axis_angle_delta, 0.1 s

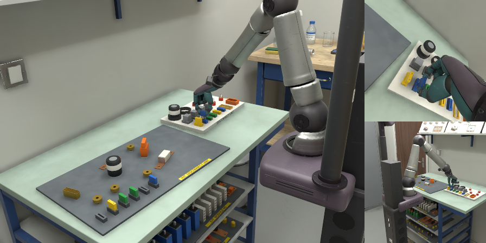R 517 -101 69, 0 0 -100, 100 1 0, 14, tips 15 27 124, 15 66 125, 6 46 63, -10 42 56, -22 42 51. Base. Camera -256 1037 654, 56 -72 -41, -80 -60 -4

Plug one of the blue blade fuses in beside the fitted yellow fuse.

position: 0.2 -0.3 -0.6; gripper: 0.0; thumb: 0.1 1.4 -0.4; index: 0.2 -1.4 -0.4; middle: 0.0 0.0 0.0; ring: 0.0 0.0 0.0; little: 0.0 0.0 0.0
